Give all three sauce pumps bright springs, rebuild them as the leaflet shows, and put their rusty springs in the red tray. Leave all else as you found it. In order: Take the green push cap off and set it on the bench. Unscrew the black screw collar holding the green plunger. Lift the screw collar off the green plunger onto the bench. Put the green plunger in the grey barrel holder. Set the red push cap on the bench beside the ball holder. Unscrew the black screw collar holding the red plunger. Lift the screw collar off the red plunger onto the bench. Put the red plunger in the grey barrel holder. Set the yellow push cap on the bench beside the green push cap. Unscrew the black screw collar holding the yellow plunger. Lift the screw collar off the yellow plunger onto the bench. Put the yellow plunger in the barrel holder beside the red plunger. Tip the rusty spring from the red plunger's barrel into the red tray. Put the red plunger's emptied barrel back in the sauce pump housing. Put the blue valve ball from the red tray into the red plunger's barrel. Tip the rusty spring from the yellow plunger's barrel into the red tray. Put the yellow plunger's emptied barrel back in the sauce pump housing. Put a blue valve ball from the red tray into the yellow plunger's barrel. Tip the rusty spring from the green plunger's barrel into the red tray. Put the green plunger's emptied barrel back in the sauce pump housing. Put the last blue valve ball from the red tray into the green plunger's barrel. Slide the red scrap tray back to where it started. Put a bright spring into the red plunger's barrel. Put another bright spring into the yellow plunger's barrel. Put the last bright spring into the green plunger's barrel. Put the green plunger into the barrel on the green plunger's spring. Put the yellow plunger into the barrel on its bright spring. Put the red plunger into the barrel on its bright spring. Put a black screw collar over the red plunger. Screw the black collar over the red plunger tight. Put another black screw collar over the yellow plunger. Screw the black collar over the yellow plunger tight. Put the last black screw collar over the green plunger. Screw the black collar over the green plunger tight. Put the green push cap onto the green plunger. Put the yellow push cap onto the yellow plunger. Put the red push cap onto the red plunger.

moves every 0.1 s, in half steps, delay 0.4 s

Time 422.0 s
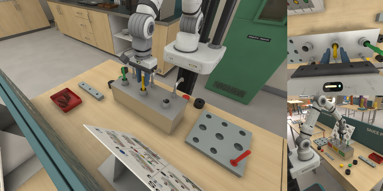C545 R499592363503600497424504565032e540473421

R556478455
R575492439
R583500434
R584502432
R584502430
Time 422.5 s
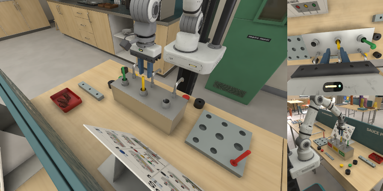C545 R505580357503600497424504565032e546469423

R583504432
R583504434
R582504435
R581502433
R580504432
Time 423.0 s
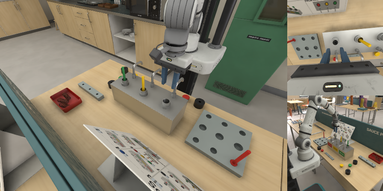C545 R528580339503600498424503565032e554473414

R581506429
R582508431
R580510432
R580516436
R577526440
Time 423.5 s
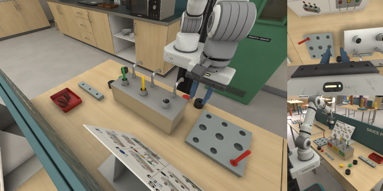C545 R548581322503600498424503565032e561478405

R573536440
R569544441
R565550446
R557554454
R542554468
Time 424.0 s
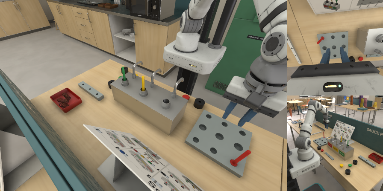C545 R569586305503600498424503565032e570489391

R526554480
R513556491
R505558497
R502554499
R501546497
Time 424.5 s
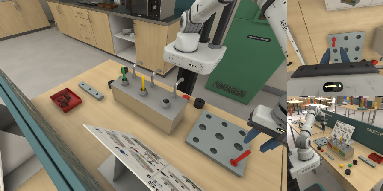C545 R584602292503600498424503565032e578507378

R500536500
R498526501
hold
hold
hold
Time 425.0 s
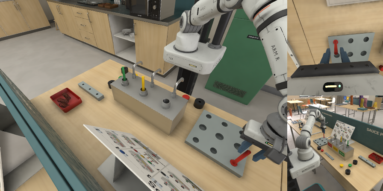C545 R585615291503600497424504565032e579514374

R500500500
R500500500500500500494
R498502501
R497504504
R497504504
hold
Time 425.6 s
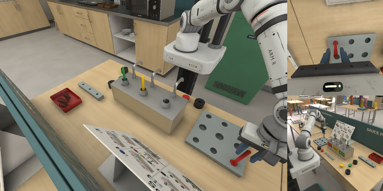C545 R585617292503600497424504565032e579514374

hold
hold
hold
R500500500500500500474
hold
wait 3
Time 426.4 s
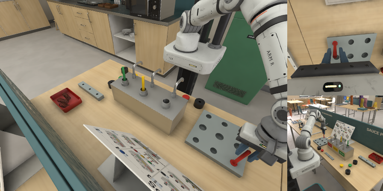C545 R584618292503600497424504565026e578514374

hold
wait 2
R500486500
R500474500
R500468500
R498466501
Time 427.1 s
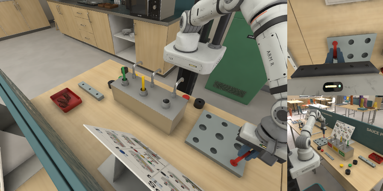C545 R584618292503600497424504565011e578515374

R498454501
R494442505
R485434514
R470430526
R451436540
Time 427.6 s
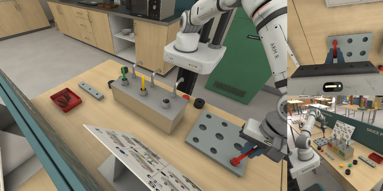C545 R584610292503600497424504565011e578510376

R434444552
R428452558
R427456560
R425458561
R424456562
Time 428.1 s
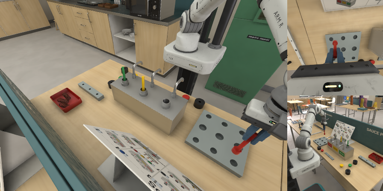C545 R576593299503600497424504564011e573495386

R423456560
R423458560
R423466560
R422474563
R419482567
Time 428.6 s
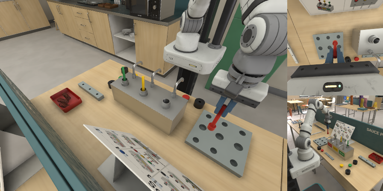C545 R558583314503600497424505565011e565483397

R420490569
R431494563
R443498553
R463504534
R480510519
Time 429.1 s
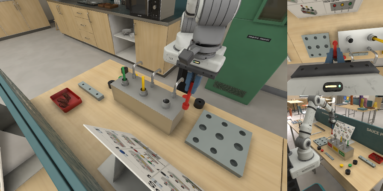C545 R534574333503600497424505565011e556472414

R490512507
R497514504
R499516503
R500518500
hold
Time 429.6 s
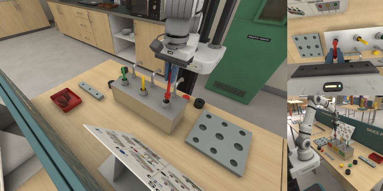C545 R523575343503600497424504564011e553470418

hold
hold
R504500503
R504504503
R504504503
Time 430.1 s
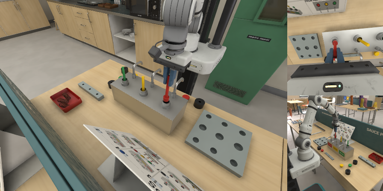C545 R523579343503600497424504565011e552471417

R503502501
R503502501
hold
hold
R500498500
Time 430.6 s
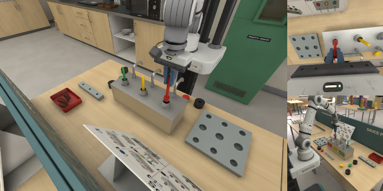C545 R523579343503600497424504565011e553471417

hold
R500502500
R500506500
R500508500
R500508500
R500508500
R500508500
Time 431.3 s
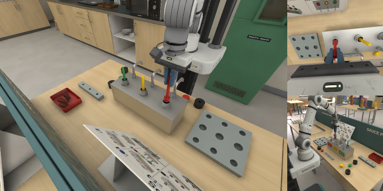C545 R523580343503600497424504565011e553471417

hold
hold
hold
R501512502
R500526500
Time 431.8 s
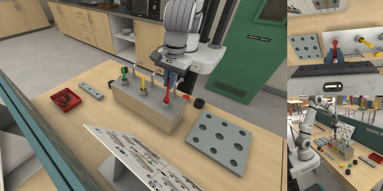C545 R523582343503600497424504565011e552472416

R500534500
R500534500
R501528502
R502524504
R503518501
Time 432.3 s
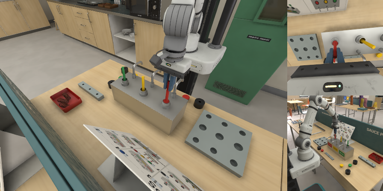C545 R523586343503600497424504565011e552473414

R503514501
hold
hold
hold
R501500502501500497521
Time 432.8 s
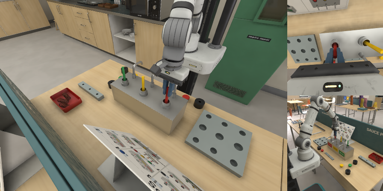C545 R523593343502600497424504565011e550475411

hold
hold
hold
hold
hold
hold
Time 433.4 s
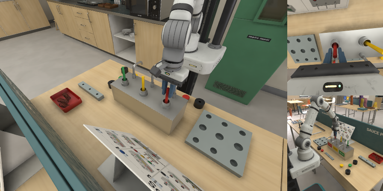C545 R524594343503600497424504565023e550475410

hold
R500482500
R499462498
R502442499
R509438500500496500538
R537460502500490500500
R564488504500482500500
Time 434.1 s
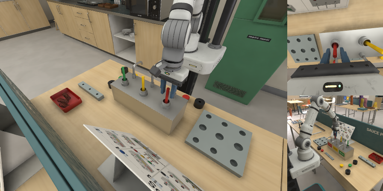C545 R523591343504600497424504565032e551474412

R586510502500476500500
R596520504500474500500
R596528509500474500500
R591532513500474500500
R581540520500474500500
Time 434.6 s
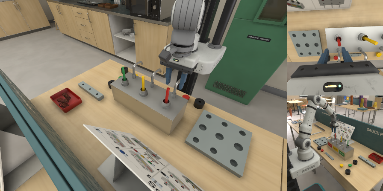C545 R531581344504600497419504559047e556470417

R571546530499474498500
R558556541499474498500
R551566549500472500500
R544572552500472500500
R538572555502474499500
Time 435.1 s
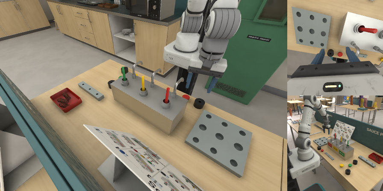C545 R556589346503600498407504537070e565470416

R536572556501474497500
R536572551499476498500
R528566539500480500500
R519558529500486500500
R511552517500492500500
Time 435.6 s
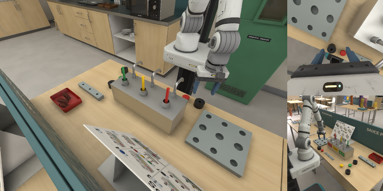C545 R570609360504600500401504510070e571473411

R507550510
R504546504
R502542504
R501534502
R501524502
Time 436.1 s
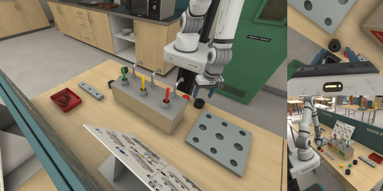C545 R576626369504600500400504496070e575481400

R500512500
hold
hold
hold
R498498501500500500460
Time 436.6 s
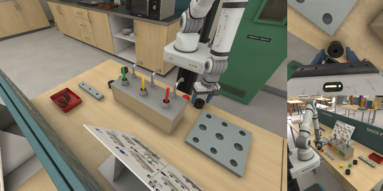C545 R577635369504600500400504496070e575487393

R497498499500500500460
R497500499500500500460
R500500500500500500460
R500500500500500500460
R500500500500500500490
R500500500500500500490
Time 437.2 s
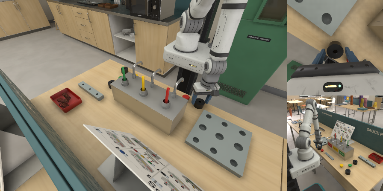C545 R576635369504600500400504496057e575487393

R500498500500500500490
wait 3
R500482500
R498460501
R498444501500498500500
R498436496500494500500
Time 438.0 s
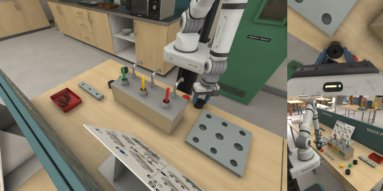C545 R576635369504600500400504496053e575486393

R495432489500488500500
R488430484500482500500
R481428476500474500500
R478428469500466500500
R476428465500464500500
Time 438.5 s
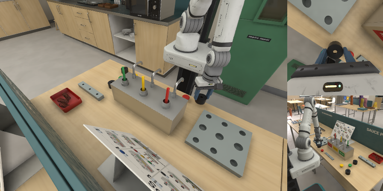C545 R576623369504600500400504493053e574476406

R475430468500464500500
R475428468500464500500
R475426468500464500500
R475428468501464502500
R475430468501464502500
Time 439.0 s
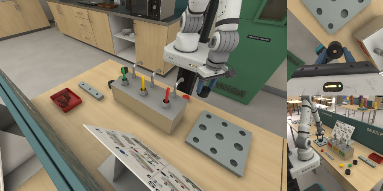C545 R571605362504600501405504469053e571470416

R472438469500464500500
R464446473500464500500
R458458478500464500500
R454470483500464500500
R446482486498464501500
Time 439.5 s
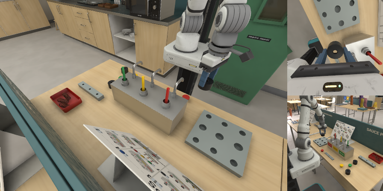C545 R564585353503600503421504438053e569466424

R441490489498464501500
R439494490500464500500
R440496487500464500500
R439496490500462500500
R438496493498462501500
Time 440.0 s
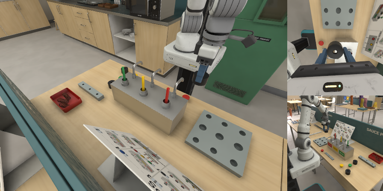C545 R553575348503600503447504415053e565465425

R437494491498464501500
R441494489501466502500
R451498491501470502500
R463502494500476500500
R479510497500486500500
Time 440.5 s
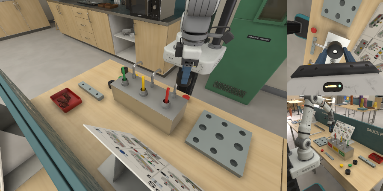C545 R535574345502600503482504402053e557468422

R490518498498494501500
R498526501
R501528502
R502528499
R502528499
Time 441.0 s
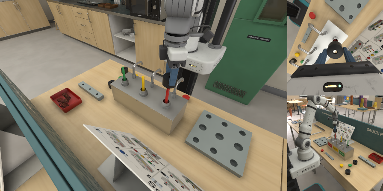C545 R525574343501600504503504400053e553470419

R501526502
R499520503
R500512500
hold
hold
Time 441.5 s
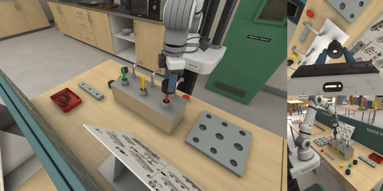C545 R525582343501600504504504400053e552472416

hold
R500502500
R500506500
R503508501
R503508501
R500510500
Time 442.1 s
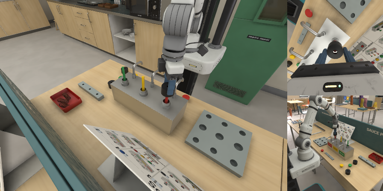C545 R525585343501600504504504400053e552473414

R498510501
R498510501
R500510500
hold
hold
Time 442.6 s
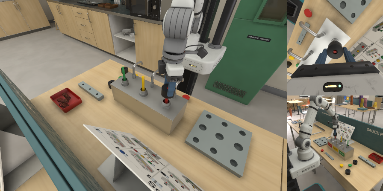C545 R525587343501600504504504400053e551473413

hold
R501510502
R500522500
R500528500
R500526500
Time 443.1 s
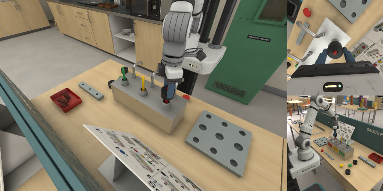C545 R525589343501600504504504400053e551474413

R500526500
R500528500
R498524501
R498518501
R500512500
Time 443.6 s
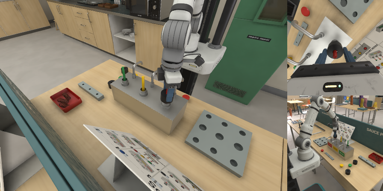C545 R525595343501600504504504400053e550476409

R500508500
R501506502
R501508502
R500508500
R500506500
